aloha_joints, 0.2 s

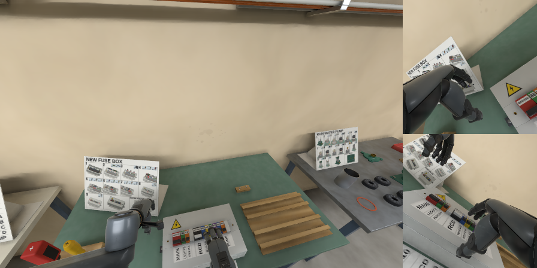R joints -9 52 -76 120 -63 -68 107, 301 -102 946, 40 3 -92, 92 -2 40, 81, tips 17 -1 124, 28 96 125, 6 96 124, -17 96 121. L joints 41 67 -83 135 9 -71 94, 436 120 1023, 0 0 -100, -100 3 0, 70, tips 17 -4 124, 28 -90 125, 6 -90 125, -16 -90 121. Torso joints 842. Base. Head -14 34. Camera 135 -21 1615, 80 -20 -56, -25 -97 0
[0.714, 1.163, -1.452, 2.355, 0.157, -1.245, 1.636, 0.73, 0.017, -0.004, 0.124, 0.028, -0.090, 0.125, 0.006, -0.090, 0.125, -0.016, -0.090, 0.121, -0.162, 0.914, -1.325, 2.102, -1.106, -1.195, 1.865, 0.85, 0.017, -0.001, 0.124, 0.028, 0.096, 0.125, 0.006, 0.096, 0.124, -0.017, 0.096, 0.121, 0.842, 0.000, 0.000, 0.000, -0.250, 0.599]

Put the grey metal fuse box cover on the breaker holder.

[0.713, 1.164, -1.452, 2.354, 0.156, -1.243, 1.637, 0.73, 0.017, -0.003, 0.124, 0.027, -0.090, 0.125, 0.006, -0.090, 0.125, -0.017, -0.090, 0.121, -0.146, 1.110, -1.254, 2.264, -0.900, -1.073, 1.855, 0.85, 0.017, -0.002, 0.124, 0.029, 0.097, 0.125, 0.006, 0.096, 0.124, -0.017, 0.096, 0.121, 0.843, 0.000, 0.000, 0.000, -0.251, 0.598]
